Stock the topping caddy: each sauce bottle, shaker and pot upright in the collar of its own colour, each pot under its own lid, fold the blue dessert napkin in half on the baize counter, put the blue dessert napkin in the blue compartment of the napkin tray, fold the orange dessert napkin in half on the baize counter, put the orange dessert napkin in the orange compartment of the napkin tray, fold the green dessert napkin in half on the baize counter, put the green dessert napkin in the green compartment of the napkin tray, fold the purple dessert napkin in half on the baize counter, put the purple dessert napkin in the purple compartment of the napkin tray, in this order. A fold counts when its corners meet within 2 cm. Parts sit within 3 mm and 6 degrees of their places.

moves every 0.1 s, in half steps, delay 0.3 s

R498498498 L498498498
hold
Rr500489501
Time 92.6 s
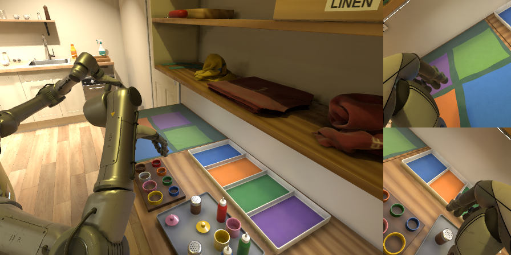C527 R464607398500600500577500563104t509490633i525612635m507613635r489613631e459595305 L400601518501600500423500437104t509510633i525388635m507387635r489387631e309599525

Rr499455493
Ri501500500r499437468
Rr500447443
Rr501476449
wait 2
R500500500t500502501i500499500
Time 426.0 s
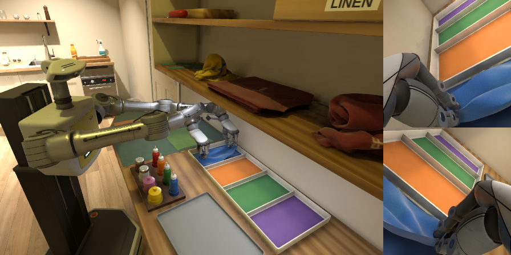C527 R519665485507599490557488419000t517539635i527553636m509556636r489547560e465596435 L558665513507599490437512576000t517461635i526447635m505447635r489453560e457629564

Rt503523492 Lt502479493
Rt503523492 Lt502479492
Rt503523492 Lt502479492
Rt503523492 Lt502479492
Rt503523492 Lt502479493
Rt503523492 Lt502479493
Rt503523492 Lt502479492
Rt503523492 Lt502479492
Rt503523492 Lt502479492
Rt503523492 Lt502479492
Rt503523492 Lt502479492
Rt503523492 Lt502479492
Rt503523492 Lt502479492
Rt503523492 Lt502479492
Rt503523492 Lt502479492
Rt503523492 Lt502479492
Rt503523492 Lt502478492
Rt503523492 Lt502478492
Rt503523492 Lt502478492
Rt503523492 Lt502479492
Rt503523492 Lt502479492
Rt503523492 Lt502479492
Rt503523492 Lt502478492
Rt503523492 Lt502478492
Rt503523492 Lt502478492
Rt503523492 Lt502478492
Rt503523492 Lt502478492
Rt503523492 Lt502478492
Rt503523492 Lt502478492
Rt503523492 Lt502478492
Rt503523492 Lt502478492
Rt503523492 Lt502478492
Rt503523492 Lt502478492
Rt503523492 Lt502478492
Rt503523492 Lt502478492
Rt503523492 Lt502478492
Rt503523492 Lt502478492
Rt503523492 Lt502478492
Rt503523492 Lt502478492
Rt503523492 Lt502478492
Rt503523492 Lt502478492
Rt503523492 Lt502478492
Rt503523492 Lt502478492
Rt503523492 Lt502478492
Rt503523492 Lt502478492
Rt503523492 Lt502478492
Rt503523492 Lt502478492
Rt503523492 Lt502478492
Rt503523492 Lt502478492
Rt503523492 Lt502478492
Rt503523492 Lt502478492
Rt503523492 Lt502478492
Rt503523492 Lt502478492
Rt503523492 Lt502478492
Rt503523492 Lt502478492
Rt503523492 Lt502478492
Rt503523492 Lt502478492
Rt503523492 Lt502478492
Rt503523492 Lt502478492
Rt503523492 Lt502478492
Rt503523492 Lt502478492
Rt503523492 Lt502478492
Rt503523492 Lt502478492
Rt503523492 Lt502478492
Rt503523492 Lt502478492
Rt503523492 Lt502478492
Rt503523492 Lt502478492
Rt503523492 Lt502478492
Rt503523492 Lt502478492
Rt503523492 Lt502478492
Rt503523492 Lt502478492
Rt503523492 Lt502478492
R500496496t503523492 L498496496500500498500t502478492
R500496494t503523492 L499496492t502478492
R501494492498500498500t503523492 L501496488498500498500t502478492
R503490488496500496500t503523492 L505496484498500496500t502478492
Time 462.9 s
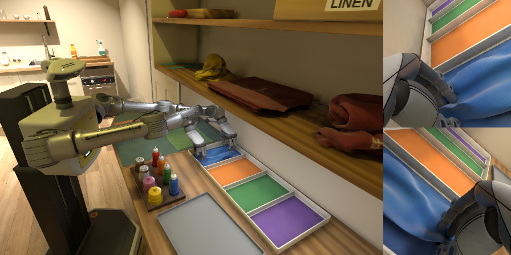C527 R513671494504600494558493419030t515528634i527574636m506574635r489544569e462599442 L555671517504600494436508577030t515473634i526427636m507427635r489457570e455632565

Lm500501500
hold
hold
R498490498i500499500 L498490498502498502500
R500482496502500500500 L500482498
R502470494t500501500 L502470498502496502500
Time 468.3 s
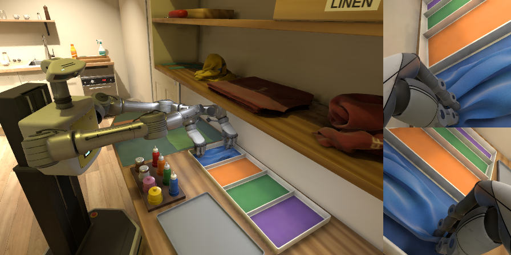C527 R514671495501600499558499419000t517540636i527554635m508554637r489544571e462599441 L556671518500600500436500577000t517458635i527446636m507447636r489457569e458630562

Rt502521492r500500497 Lt502478492r500500497
Rt502522492r500500497 Lt502479492m501507497r500499497
Rt503522492r500500497 Lt502479492r500499497
Rt503522492r500500497 Lt502479492
R496494496t503522492r500501497 L498494498498500498500t502478492r500499498
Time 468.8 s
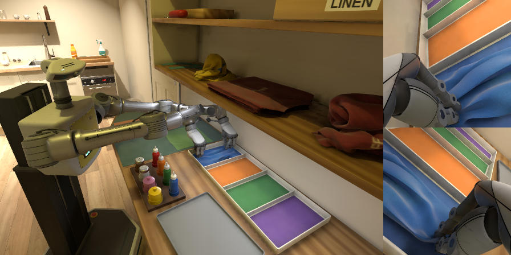C527 R514671495501600499558499419000t517540635i526553635m504551636r489544567e462599441 L556671517500600500436500577000t517458635i527447635m505450634r489456564e458630562

R496490494496498498500t503522492r500501497 L498488498496500496500t502478492
R498484494494498496500t503522492r500501497 L498480496494500496500t502478492r500499499
R498478494492500495500t503522492r500501498 L498476496492500495500t502478492r500498499
R497474492492500493500t503522492 L500476494490500493500t502478492
R497476492490500493500t503522492r500502499 L500476494490500493500t502478492
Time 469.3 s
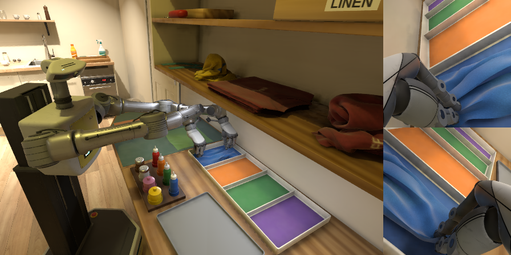C527 R514670495501600497559497419000t517540635i526553635m504551636r489545562e462597441 L556670517502600498436503577000t517458635i527447635m506450635r489455561e457630563

R499480492490500495500t503522492 L500478494492500493500t502478492
R501482492492500495500t503522492 L500484496494500494500t502478492
R500486494t503522492 L498488496494500494500t502478492
R498492496496500496500t503522492 L498488496t502479492
Rt503522492 L498492496498500498500t502479492
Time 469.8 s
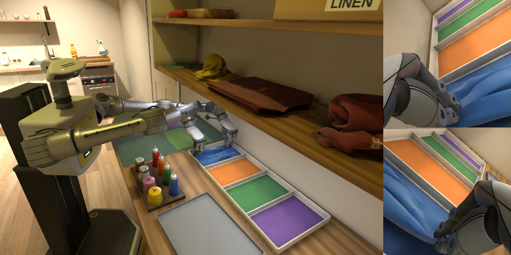C527 R514665493507599489558487420000t517540635i526553635m504551636r489547560e461594443 L557665516508599490437513576000t517458635i527447635m506450635r489453560e456631565

Rt503522492 Lt502478492
R498496498t503522492 Lt502478492
Rt503522492 L498498498t502478492
Rt503522492 Lt502479492
Rt503522492 Lt502479492
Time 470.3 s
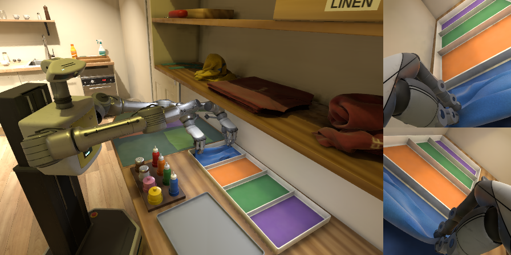C527 R515663493509599487558484420000t517540635i526553635m504551636r489547560e460594444 L557663516510599487437516576000t517458635i527447635m506450635r489453560e455631566

R498496498t503522492 L498494498498500498500t502478492
R496490498498500496500t503522492 L498490498496500496500t502478492
R496482498494500494500t503522492 L498484500494502494500t502478492
R496476498489498491500t503522492 L498476500489502491500t502479492
R498470496485498489500t503522492 L498472500487502489500t502479492e493502512
R498468496485498489500t503522492 L498470498485502487500t502478492
